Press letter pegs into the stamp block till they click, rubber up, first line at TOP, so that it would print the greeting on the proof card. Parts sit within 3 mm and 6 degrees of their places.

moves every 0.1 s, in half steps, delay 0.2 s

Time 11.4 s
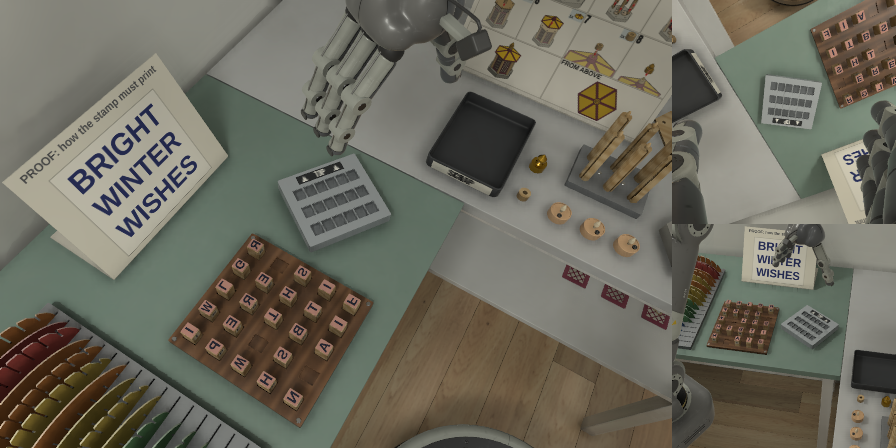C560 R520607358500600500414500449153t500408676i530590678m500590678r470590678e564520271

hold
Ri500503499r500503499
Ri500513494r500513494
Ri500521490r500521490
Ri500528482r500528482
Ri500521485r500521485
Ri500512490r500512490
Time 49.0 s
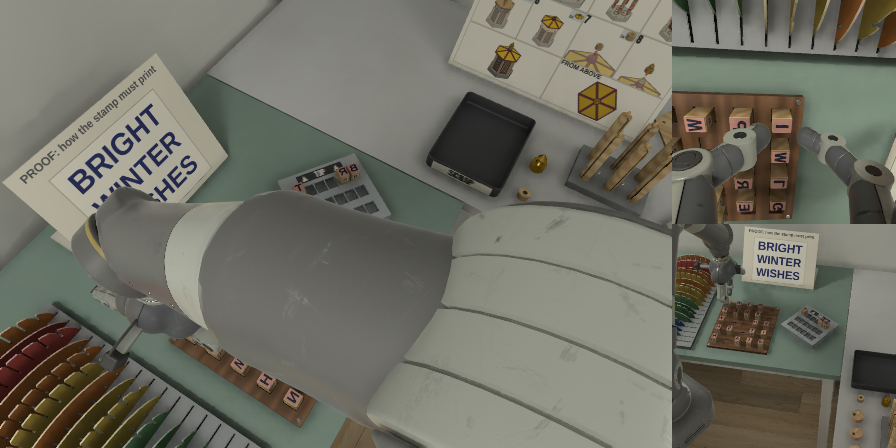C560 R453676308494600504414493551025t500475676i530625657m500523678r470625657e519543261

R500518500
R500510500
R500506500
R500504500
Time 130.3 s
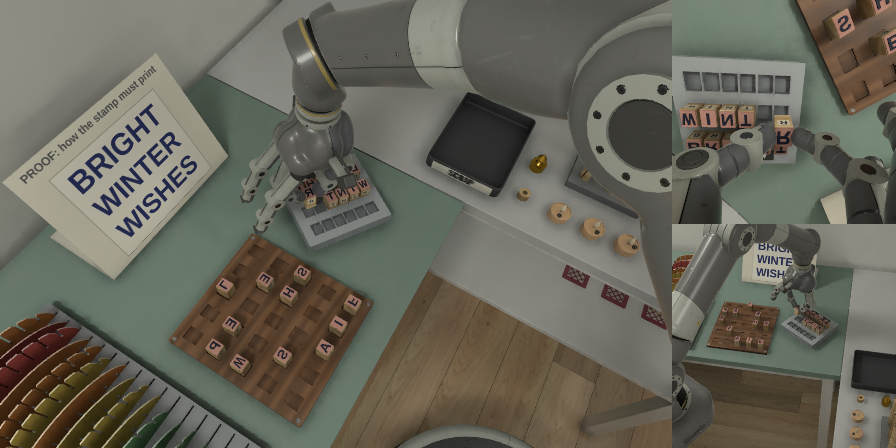C560 R496668363493600497410493457013t500481675i530595676m500517677r470594676e548545297

R498524499
R500524500
R500518500
R500512500
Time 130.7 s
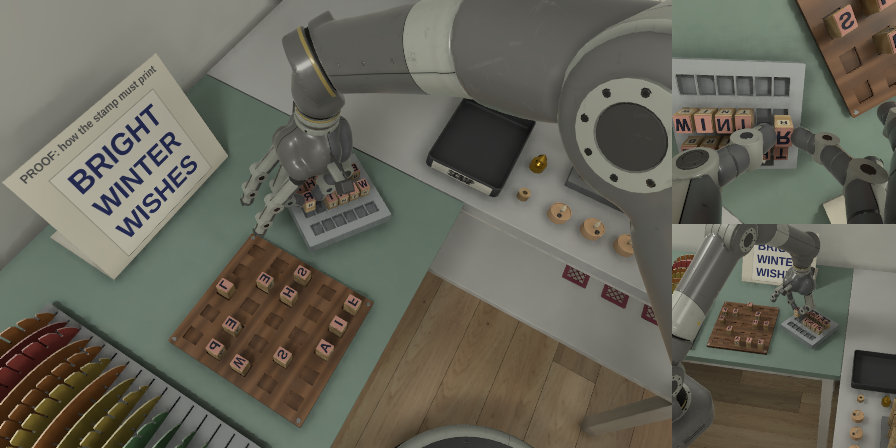C560 R496672363493600497410493458013t500481675i530595676m500517677r470594676e547547299

R500510500
R500510500
R502508501
R500508500
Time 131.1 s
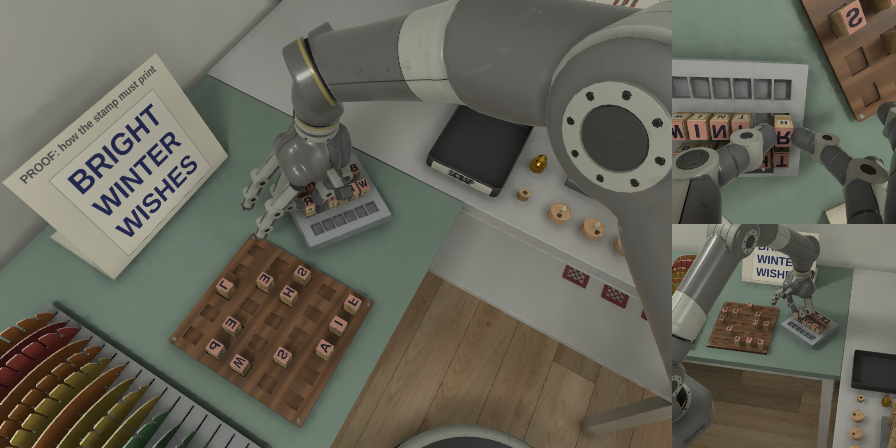C560 R496675363493600497410493458013t500481675i530595676m500517677r470594676e547548299

hold
hold
hold
Rt500505498m500492497
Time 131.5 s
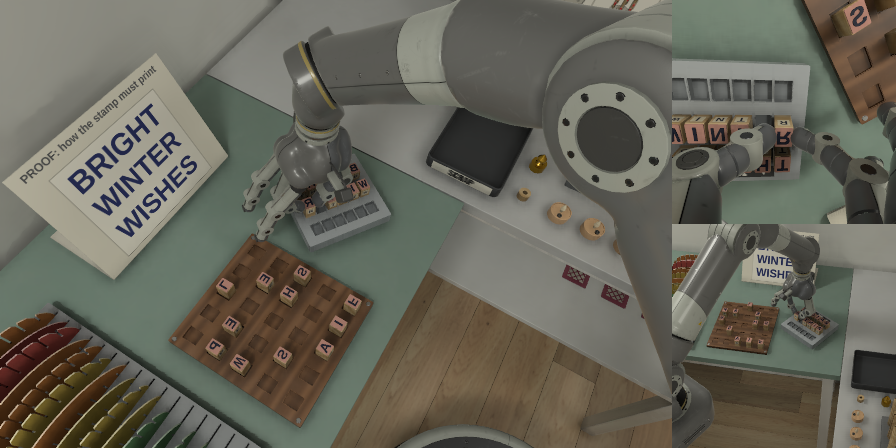C560 R496676363493600497410493458013t500481675i530595676m500517677r470594676e547549300

Rt500501500m500499500
R500502500t500498500m500501500
Rt500497500m500502500
Rt500497500m500502500
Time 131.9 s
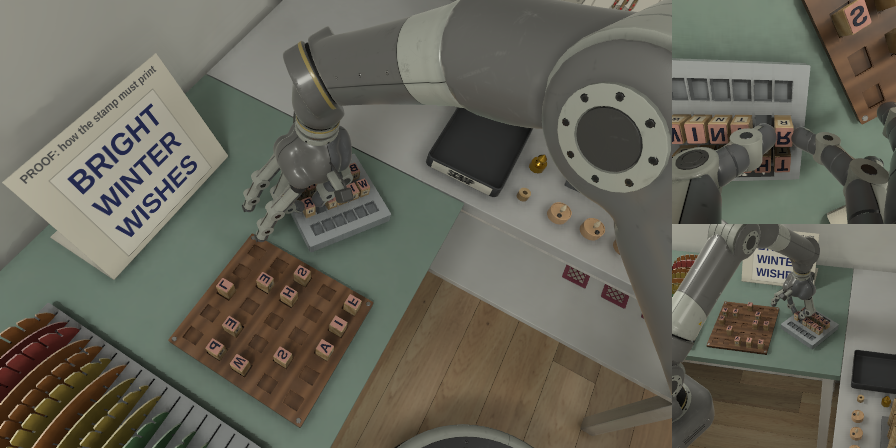C560 R496676363493600497410493458016t500480675i530595676m500518677r470594676e547549300

Rm500502500
Rt500497500
hold
R502496501
R502492501t500497501
R500482500t500497501
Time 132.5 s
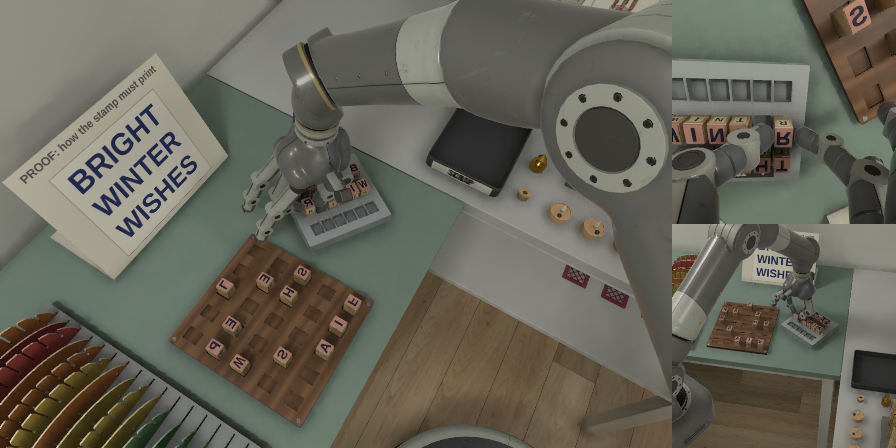C560 R496676363493600497410493458019t500478675i530595676m500520677r470594676e547549300

R498472499t500497501
R498472499t500499500i500511494m500501500r500511494
Ri500517491m500502500r500517491
Ri500520488r500517491
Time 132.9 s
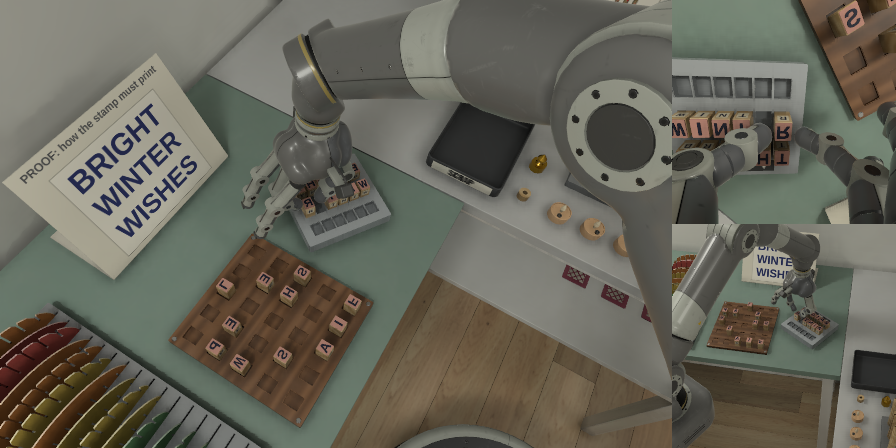C560 R496672363493600497410493458022t500475675i530595676m500521677r470594676e548546298

R500500500i500516489m500502501r500519488
Rt500504501i500515488m500497501r500516488
hold
Rm500495500
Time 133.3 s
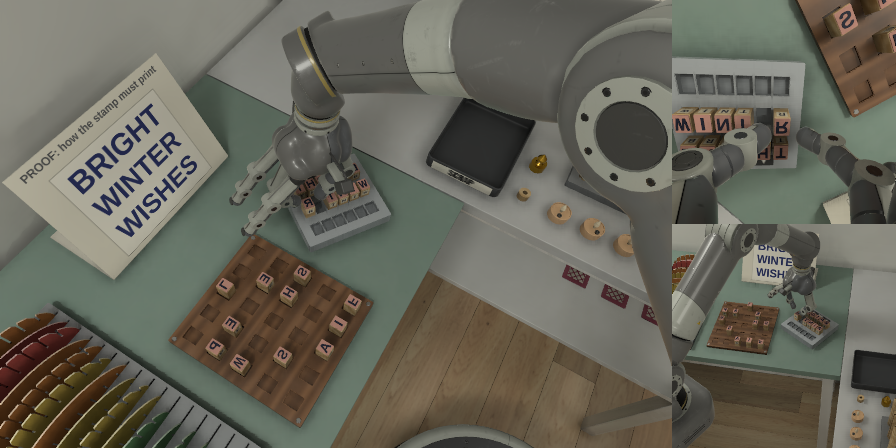C560 R496671363493600497410493458024t500475675i530616664m500523678r470616664e548546298

Rt500505500m500494500
Rt500506500m500494500
Rt500506500m500495500
Rt500506500m500494500
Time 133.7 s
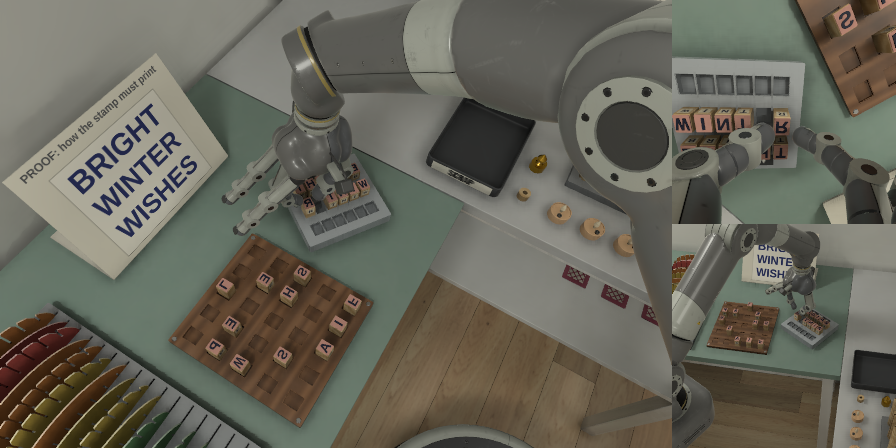C560 R496671363493600497410493458014t500480676i530624657m500517678r470622660e548546298

Rt500506500m500494500
Rt500506500m500494500
Rt500501499m500498499
R500502500t500508497i500497502m500488495r500501499
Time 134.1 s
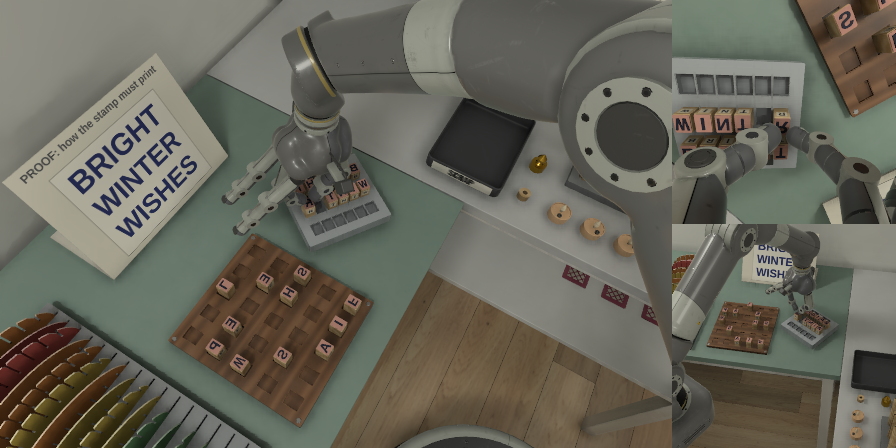C560 R496671363493600497410493458000t500487676i530625657m500510678r470622660e548546298

R500506500t500517492i500493506m500474487r500498502
R500510500t500526486i500493506m500462476r500495504
R500512500t500527485i500492506m500461474r500492506
R500514500i500492506r500492506
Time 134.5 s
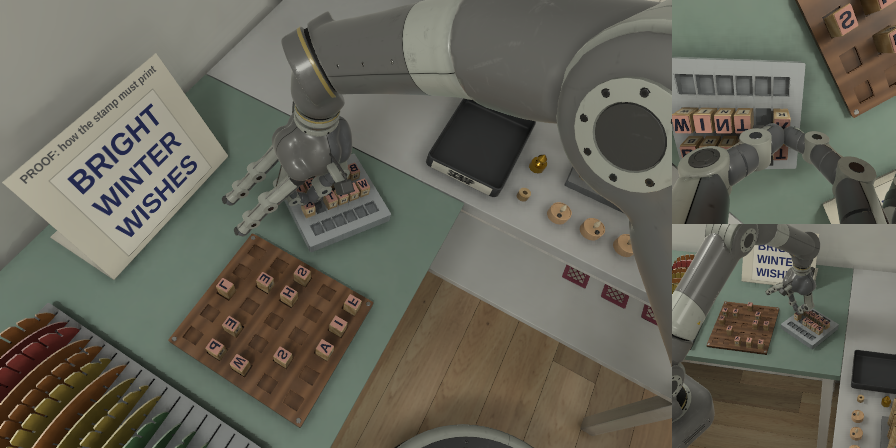C560 R496672363493600497410493458000t500490675i530621660m500507677r470620661e547547298

R502518501i500492506r500494504
R502518501t500523487i500492505m500465478
Rt500520490i500492505m500470482
R500510500t500516492i500492505m500475486r500505497
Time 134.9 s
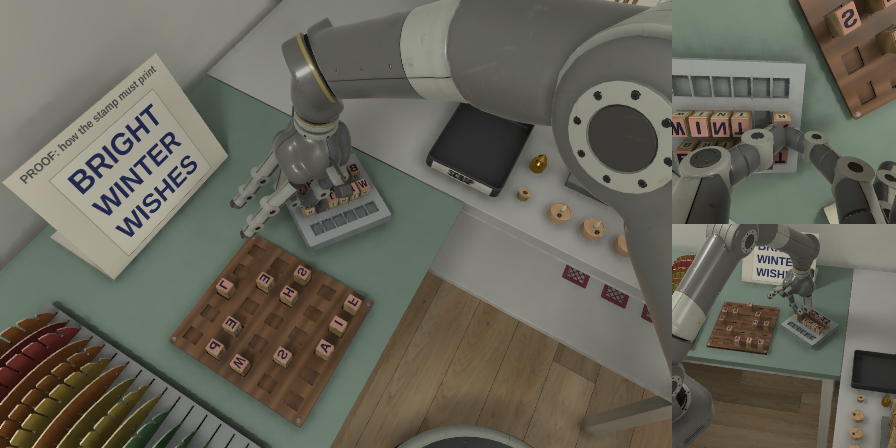C560 R496674363493600497410493458000t500491675i530612667m500507677r470607671e547548299

Rt500515493m500477488r500507495
Ri500498501m500476487r500508495
R500504500t500513493i500501499m500479489r500505496
R500490500t500502497i500510493m500493495r500510493
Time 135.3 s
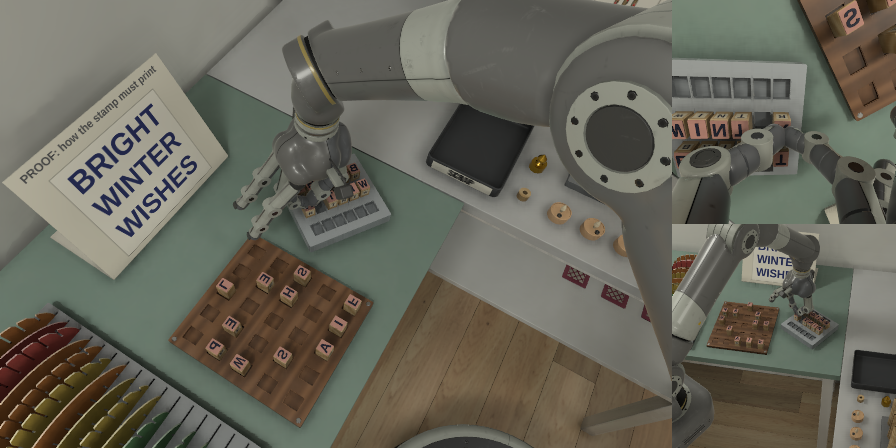C560 R496674363493600497410493458000t500490675i530603672m500507677r470607671e547548299

R496480494500506500500t500489500i500518488m500510500r500515488
R493480483500514500500t500485501i500519486m500516501
R483486463501530498500r500510492
R468494438501552498500r500508493
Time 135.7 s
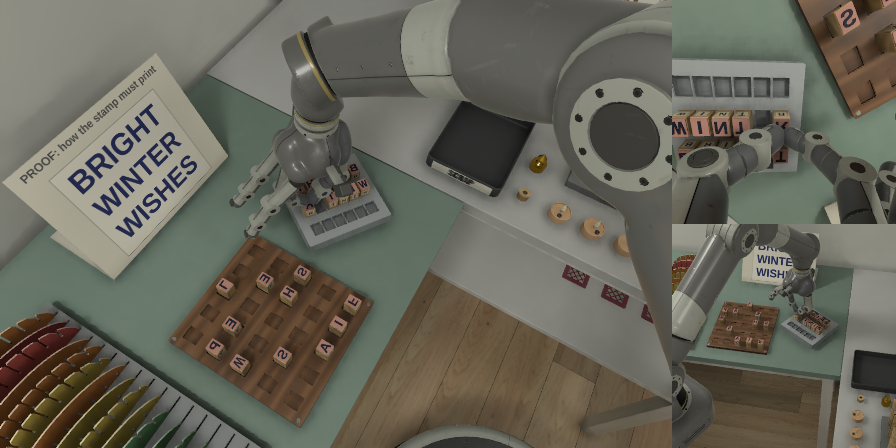C560 R495671362493600497408493461001t500486674i530615664m500510676r470616665e547545297

R459496420500566500500i500503498r500505496
R460498414500570500500r500503497
R460500416500570500500e457478428
R458504417500568500500e455484427
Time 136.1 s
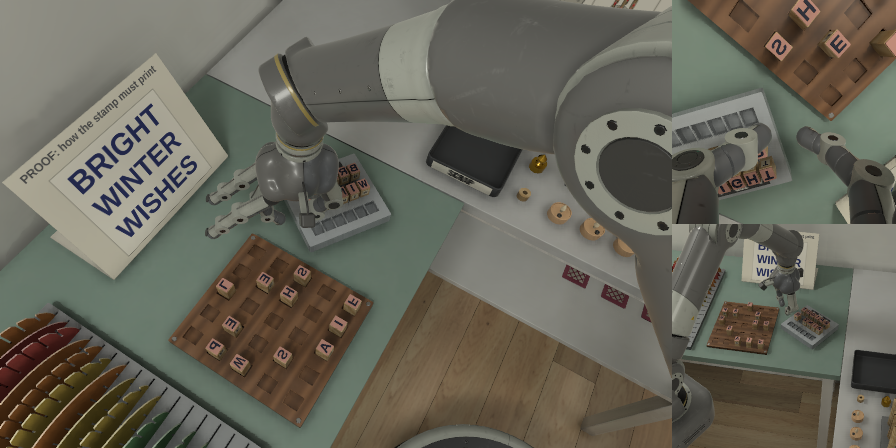C560 R488670347493600500400493501025t500475676i530625656m500523678r470624658e540539285

R465508430498556499500
R478510454498538499500
R489514477500522500500
R495516491
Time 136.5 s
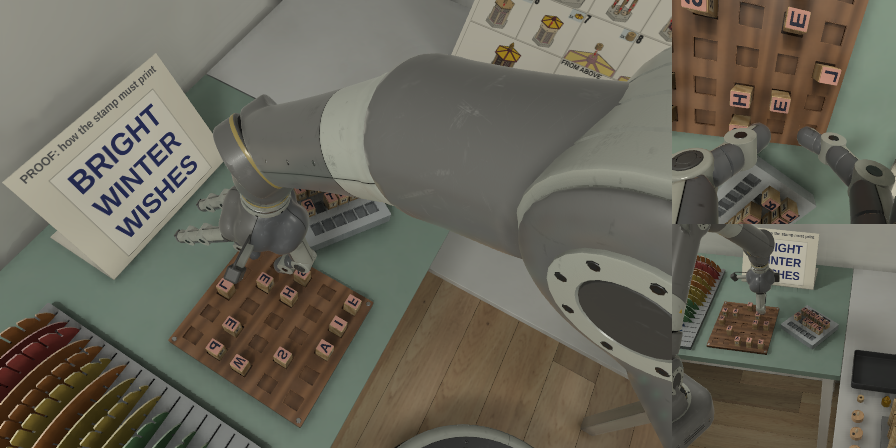C560 R480671331494600503412493546025t500475676i530625657m500523678r470624657e532537272

R499512497
hold
hold
hold
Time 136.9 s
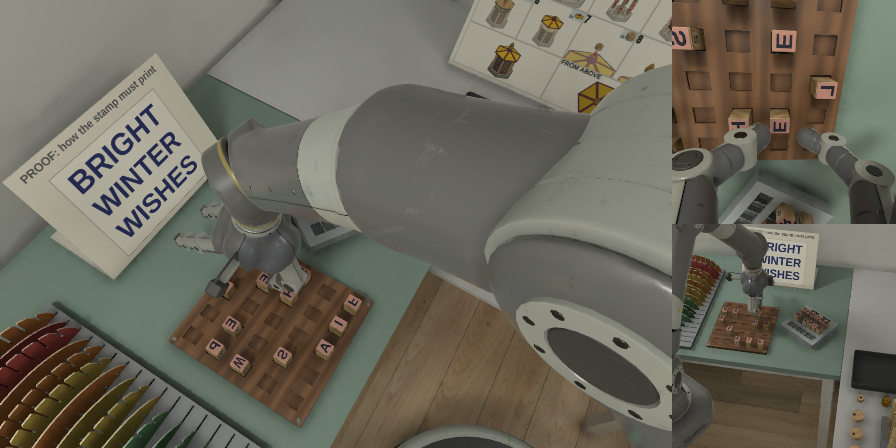C560 R479674329494600504415493552025t500475676i530625657m500523678r470624657e531538272

R503512499
R505524498
R504526500
R502518501
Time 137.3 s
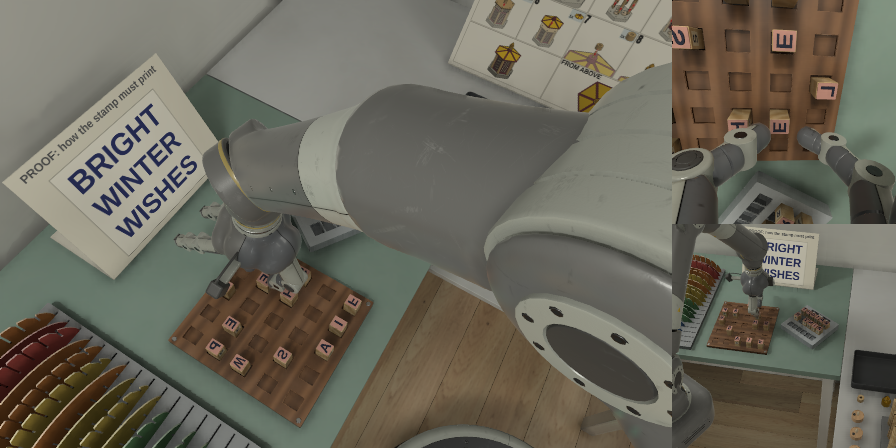C560 R479676329494600504415493552025t500475676i530625657m500523678r470625657e530539273

R500510500
R500506500t500504500m500496500
R500504500t500506498i500499501m500491497r500498502
Rt500514495i500496504m500479492r500493506
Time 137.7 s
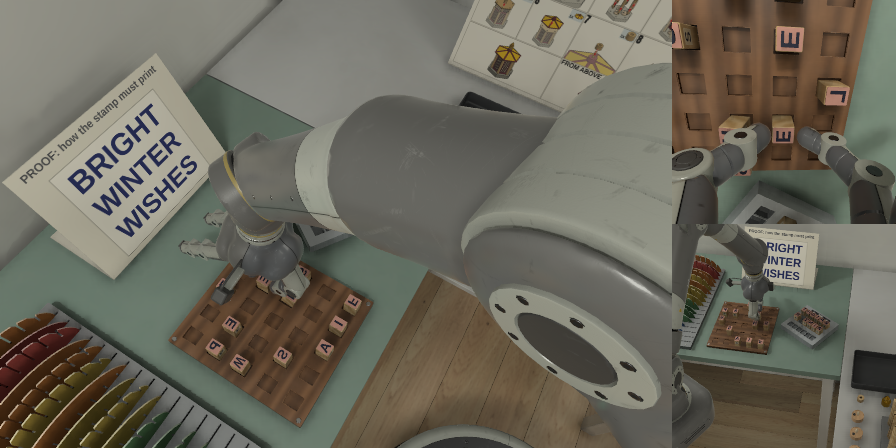C560 R480679329494600504415493552025t500475676i530625657m500523678r470625657e529540274

Rt500516494i500491507m500476490
R500498500t500513495i500491508m500481493r500492506
R500490500t500513495i500492506r500492506
R502478501i500492506m500482493r500492506
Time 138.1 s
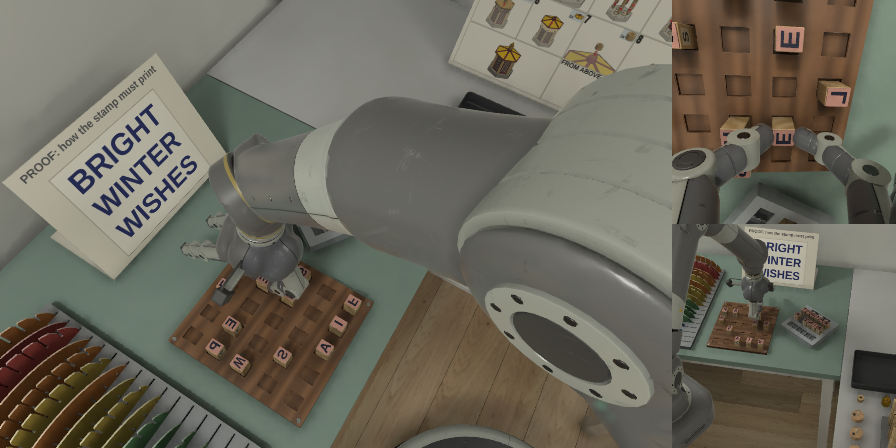C560 R479680329494600504415493552016t500479675i530619662m500518677r470619662e529540274

R502458501t500512496i500492505m500483493r500492505
R501444503i500492505r500492505
R508450511500504500500t500511496i500492505m500484494r500492505
R516466526500512500500i500492505r500492505
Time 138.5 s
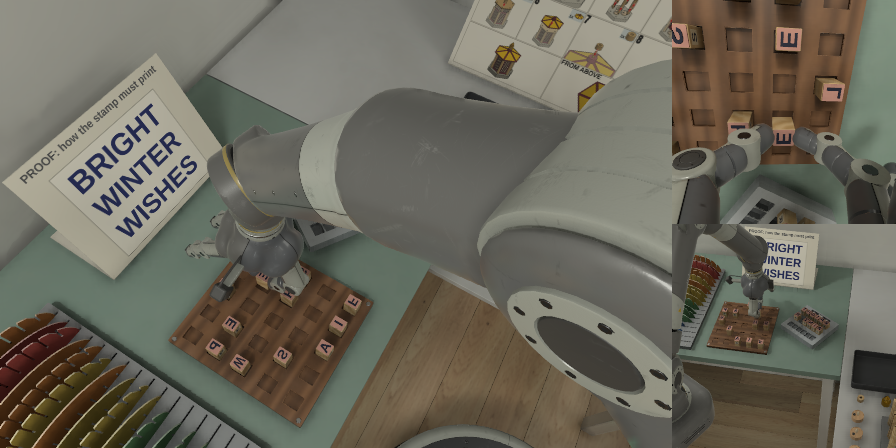C560 R480673329494600504415493552017t500479675i530609669m500518677r470609669e532536271

R530480552500526500500i500492504r500492505
R546490575502536501500i500495502m500485494r500494503
R554498586505540504500
R556500587506542505500t500510497i500496502
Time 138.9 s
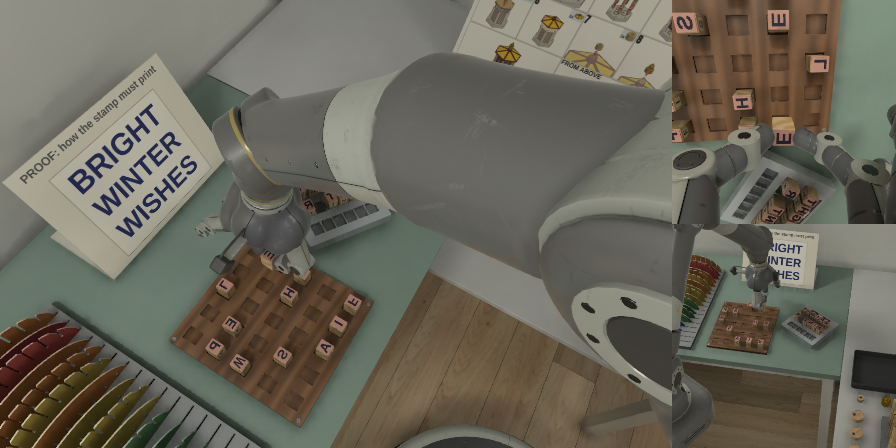C560 R486666340494600506425492566017t500479675i530599674m500518677r470599675e535535273

R555502584508542506500i500496502r500498501
R550504580508540506500r500497501
R536504559506530505500m500486495
R523506535505518503500
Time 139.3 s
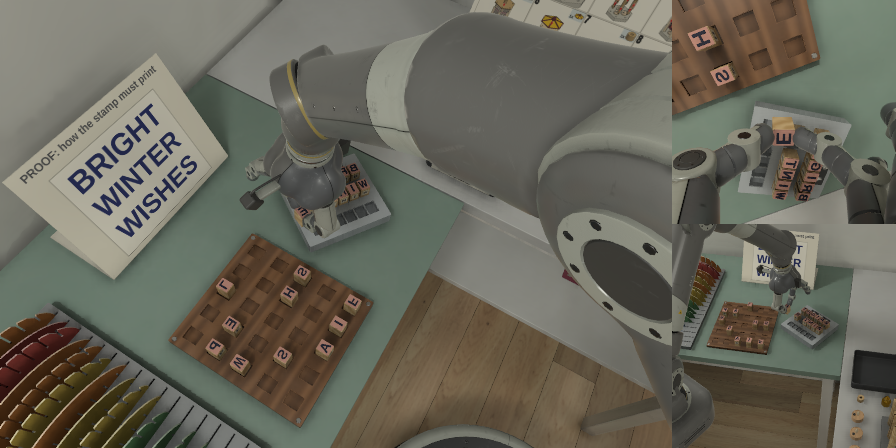C560 R497666357493599512447486584017t500479675i530596676m500518677r470597675e537538279

R509508513504508502500
R503508504t500509497m500487496
Rt500508497m500488496
hold
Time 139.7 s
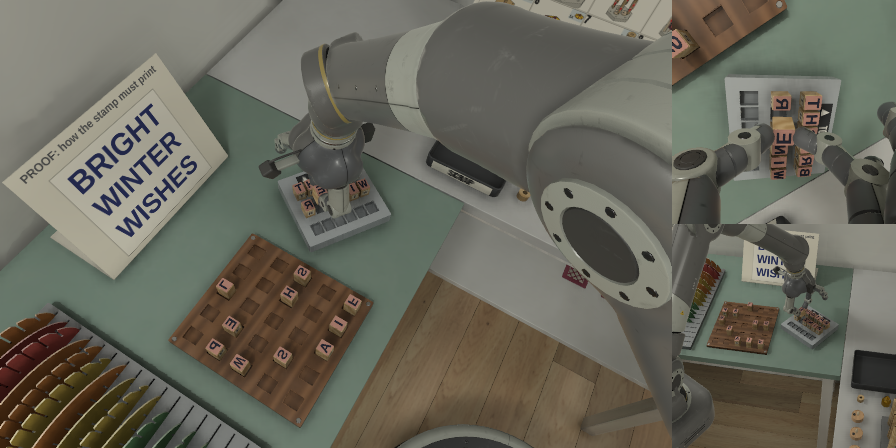C560 R501668364492599515458483589017t500479675i530595676m500519677r470595676e537539281

Rt500507498m500489496
hold
R500502500t500506498m500490497
R499510502
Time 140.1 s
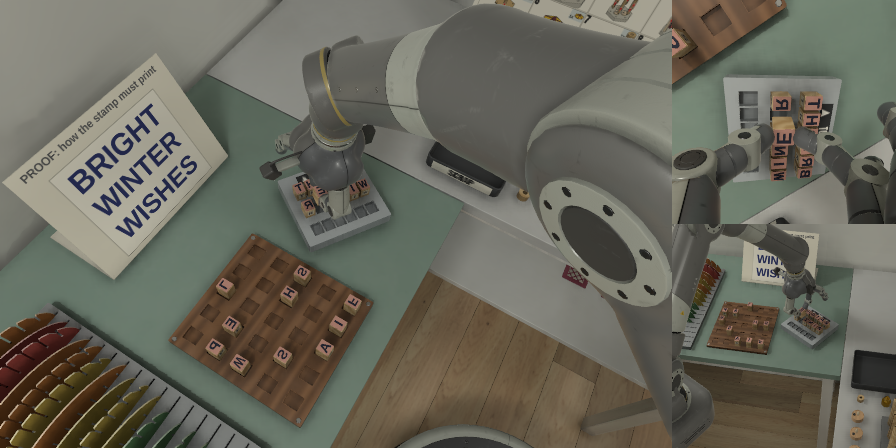C560 R501668364492598516458483589017t500479675i530595676m500519678r470595676e537539281

R499518502m500491497
R499522502
R500522500t500506498m500492497
R501520498t500505498
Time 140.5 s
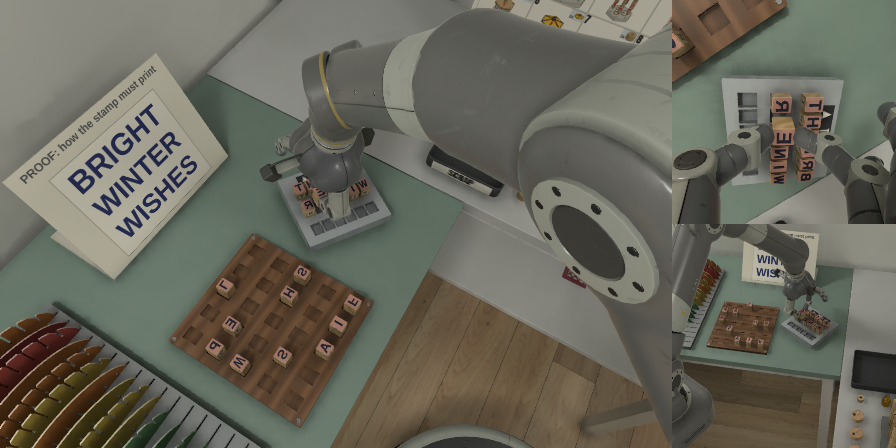C560 R501671364492598516458483589018t500478676i530595676m500519678r470595676e536541283

R500514500e490508502
R500510500
R498510499
R503510499
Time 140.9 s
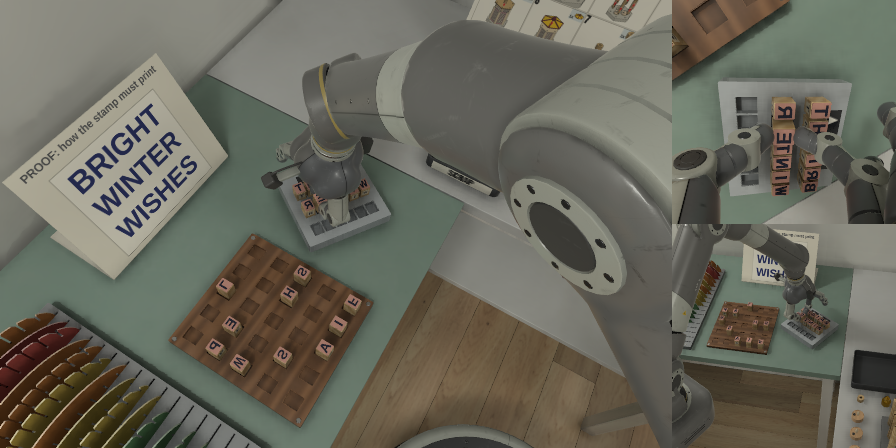C560 R501675364492598516458483589018t500478675i530595676m500519678r470595676e534542284

R502510501t500507498m500491497
R500508500m500490496
Rt500508497m500489496
hold
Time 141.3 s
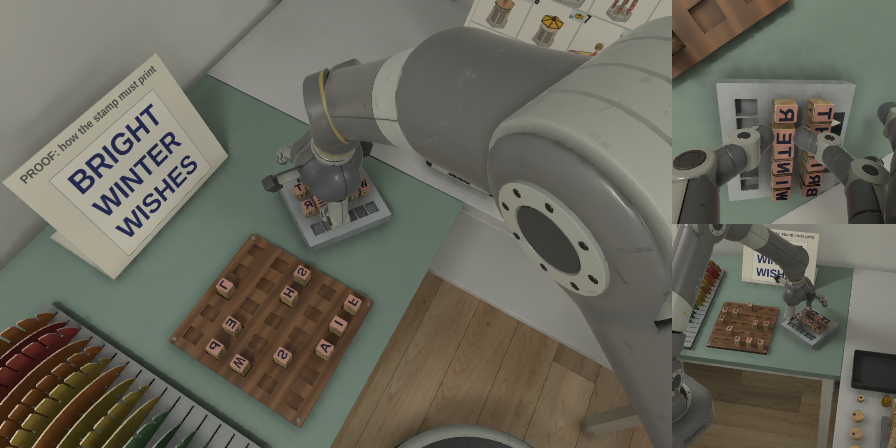C560 R501676364492598516458483589017t500478675i530595676m500519677r470595676e534543284

Rm500488496
Rt500506498m500490497
R500502500t500502499m500497499
R501500498t500499500m500501500
R501496498t500498500m500502500
R500488500498500499500t500496500m500503500
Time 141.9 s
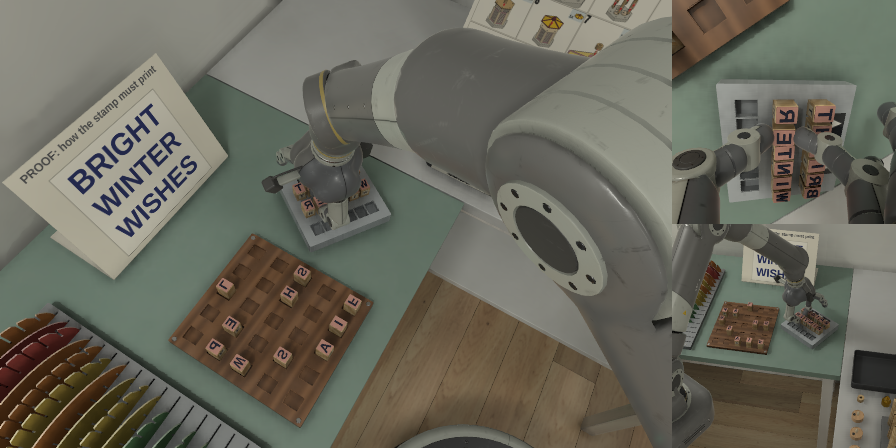C560 R501676364492598516458483589019t500478675i530595676m500520678r470595676e534543284

R497476505489500495500
R496468509482500491500i500504498m500502500r500504498
R498478508486500493500t500498500i500516491m500502500r500516492
Ri500517491r500517491
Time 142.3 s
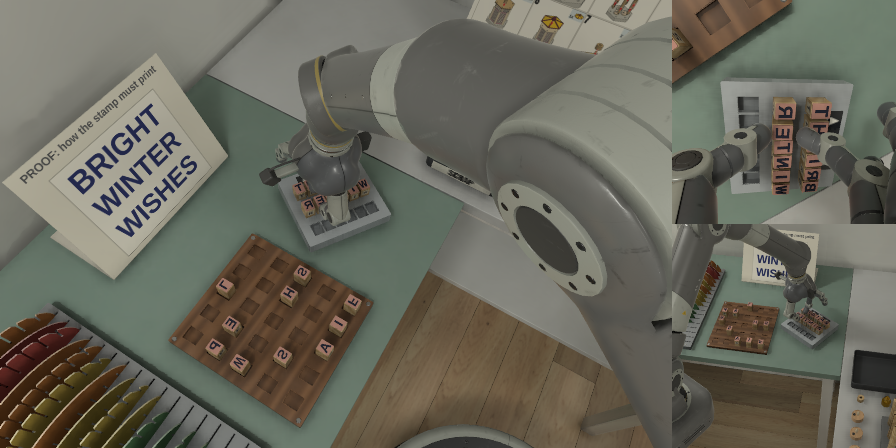C560 R501671365496600508457492590025t500474675i530597676m500523678r470596676e534544285

Ri500516490m500502500r500516490
Rt500503501i500518487m500497501r500518486
Rr500514489
Rt500504500m500496500
